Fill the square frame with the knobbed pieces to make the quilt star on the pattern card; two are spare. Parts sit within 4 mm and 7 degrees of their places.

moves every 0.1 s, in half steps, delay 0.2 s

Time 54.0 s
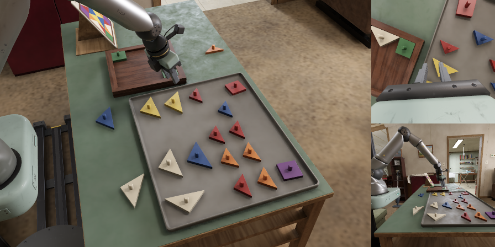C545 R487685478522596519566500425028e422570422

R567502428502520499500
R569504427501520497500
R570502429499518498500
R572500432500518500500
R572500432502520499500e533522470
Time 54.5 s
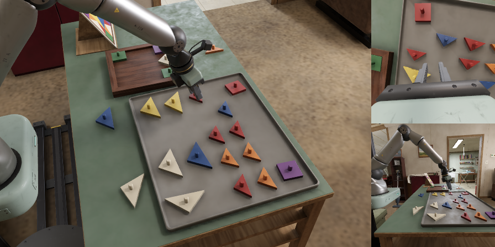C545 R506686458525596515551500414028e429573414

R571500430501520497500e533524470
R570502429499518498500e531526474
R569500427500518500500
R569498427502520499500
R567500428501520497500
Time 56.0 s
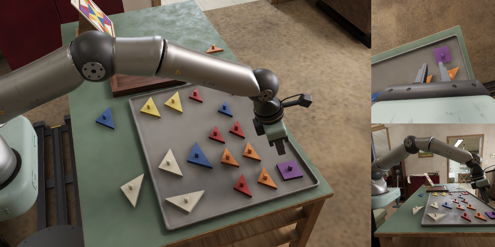C545 R560687402531595502506500400028e455604394

R514534486
R508532494
R504530499
R500524500
R498518501
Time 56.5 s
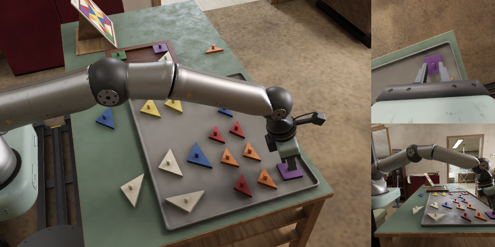C545 R566696396531595501505500400028e460617391

hold
R500502500
hold
R500500500500500500472
hold
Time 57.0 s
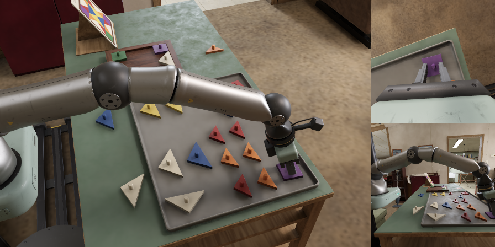C545 R566700396531595501505500400028e460618391

hold
hold
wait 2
R500488500
R500476500
R500464500
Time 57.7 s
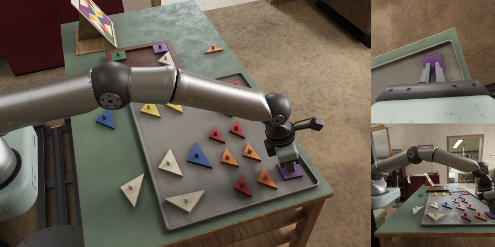C545 R565699396531595501505500400011e460618391

R496458505
R483458514
R466460525
R451470538
R440480547500500500500
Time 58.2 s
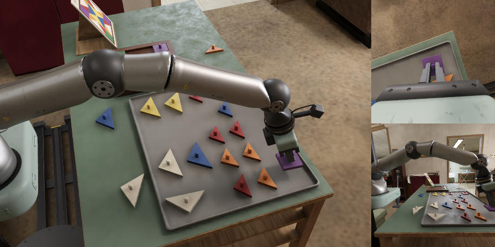C545 R563689398531595501505500400011e458611392

R431488556
R425492560
R425496560
R428498561500498500500
R426496562
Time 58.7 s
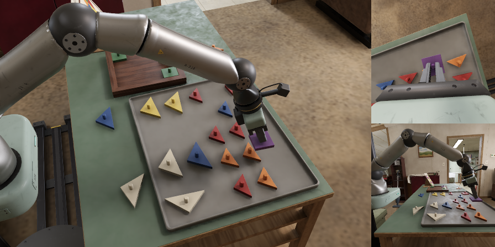C545 R545685413532595501505500400011e447590399

R423496561
R423496561
R422498560499498503500
R422498562
R423498564
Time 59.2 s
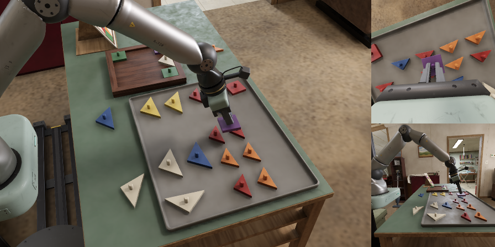C545 R524684430532595502506500400011e435577409

R421500565
R422500562500498500500
R422500562
R422500562
R422500562
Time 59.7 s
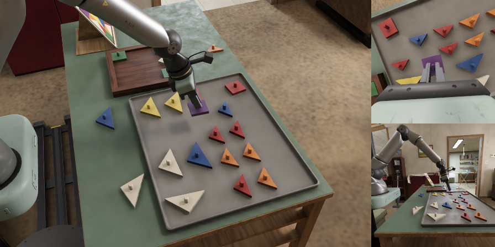C545 R503684447532595502507500400011e422569419

R420500561
R422498560500498500500
R425496560
R426498559
R425500560
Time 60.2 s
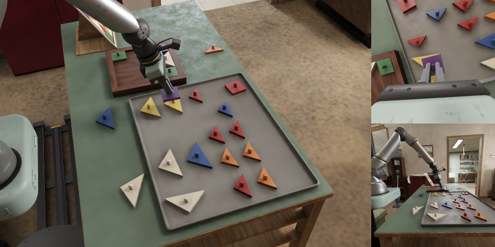C545 R481683464532595503508500400011e407565429

R426500559
R428502561498498501500
R433502557
R436500552
R442502546
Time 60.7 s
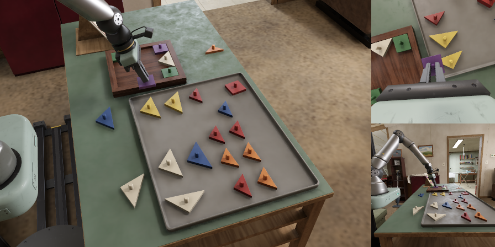C545 R461683481531595502509499400011e394564437

R444506542
R451510538
R457512533502498499500
R466518528
R473522521
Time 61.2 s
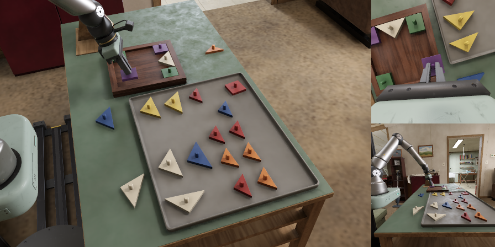C545 R446685493531595502509500400011e385565443

R485524513
R494526506
R499522503
R498516501
R500508500
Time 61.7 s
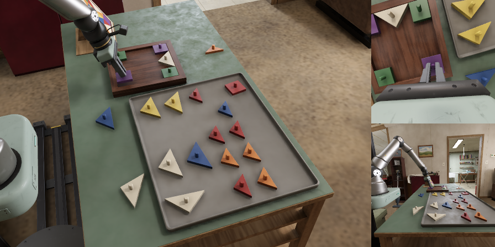C545 R441691497532595503510500400011e382569448

hold
hold
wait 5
R500502500
hold
R502502499
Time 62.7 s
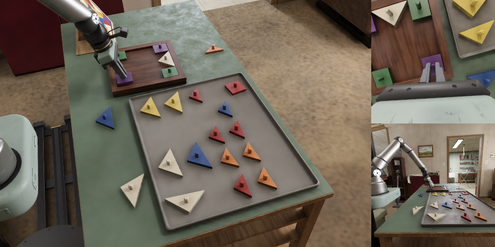C545 R441693497532595503510500400011e382570450

R502504499
R500506500
R498506501
R499506498
R498506497
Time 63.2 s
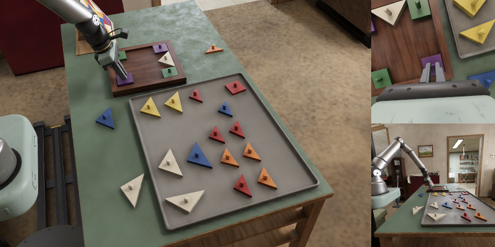C545 R441694497532595503510500400011e383570450

R498506497
hold
R499502498
R499502498
R499504498
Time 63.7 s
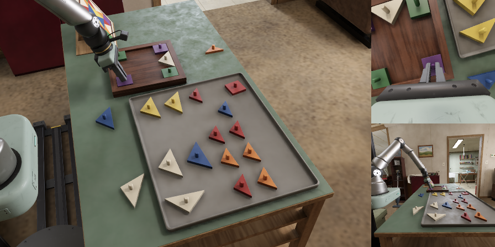C545 R441695497532595503510500400011e383571451

hold
hold
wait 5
R497502499498500501517
hold
R500500500
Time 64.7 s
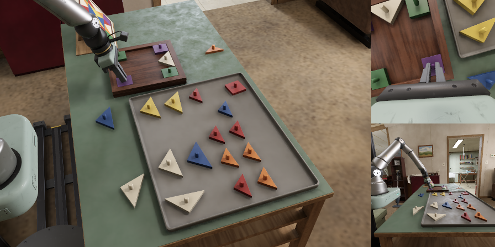C545 R441696496532595503510500400011e382571451

hold
hold
hold
R501488502
R502476499
R504466492
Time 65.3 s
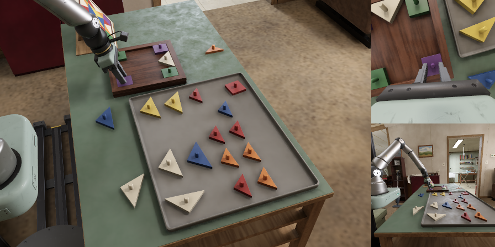C545 R440696496531595503510499400028e383571451

R507464486
R514466467501502502500
R520474451501504502500
R525482437499506503500
R530490429499508503500
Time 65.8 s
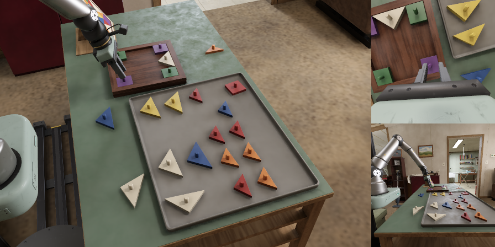C545 R442688493531595503509500400028e383566444

R536496421499512506500
R540498416500516507500
R540500413500518507500
R540498413500518507500
R538500414501518509500
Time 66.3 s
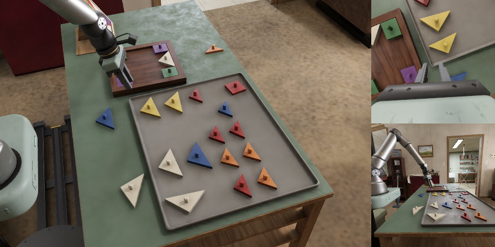C545 R451685472527596500499500400028e389560434

R538500414501518509500
R538502414500518507500
R539504411500518507500
R538502409501518509500
R538500409501518509500
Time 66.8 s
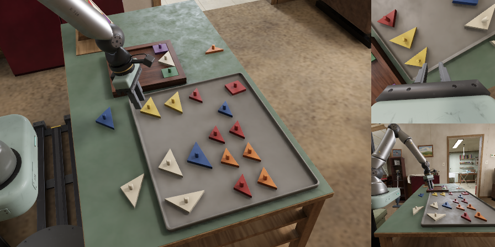C545 R461685448520598497482501402028e398558423

R540500413502518506500
R538500414502518506500
R539500411503518508500
R539502411503516508500
R541502410503516508500
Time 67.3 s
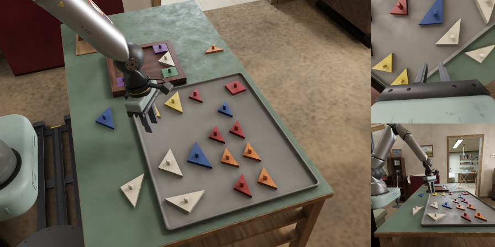C545 R472685424512599496465500406028e407558413

R541502410503518508500
R540502413503518505500
R538504417503516505500
R537504422503516505500
R534508429503514505500
